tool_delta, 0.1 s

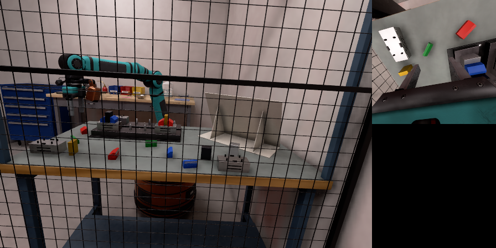R -523 194 866, 0 100 1, 0 -1 100, 73. Base. Camera 346, 1 25 97, 100 -6 0

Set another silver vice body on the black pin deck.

R523443514500500500500 B500500500
